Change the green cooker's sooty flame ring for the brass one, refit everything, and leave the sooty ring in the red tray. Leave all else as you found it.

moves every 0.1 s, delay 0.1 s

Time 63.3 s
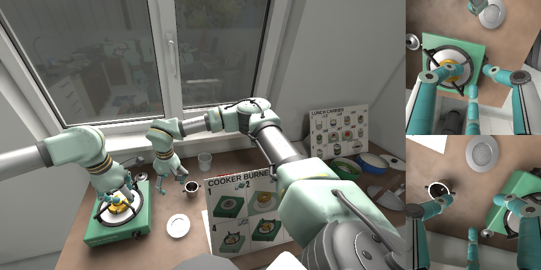C536 R467634353499600500400499491075t500454646i539523647m460522646e536559352 L436619329511599509582496443037t500526647i523486647m477487646e389550267 E466535

hold
hold
hold
hold
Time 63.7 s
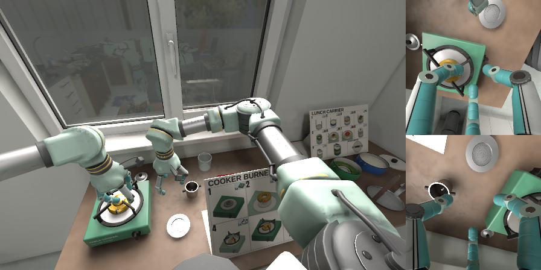C536 R467634353499600500400499491075t500454646i539523647m460522646e536559352 L436619329511599509582496443037t500526647i523486647m477487646e389550267 E466535

hold
hold
hold
hold
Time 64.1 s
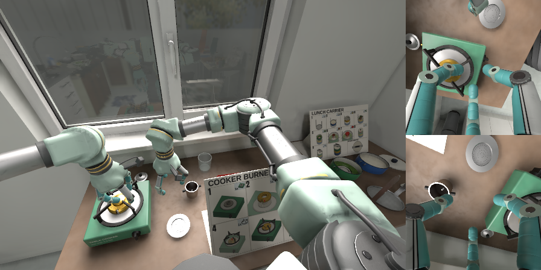C536 R467634353499600500400499491075t500454646i539523647m460522646e536559352 L436619329511599509582496443037t500526647i523486647m477487646e389550267 E466535

done
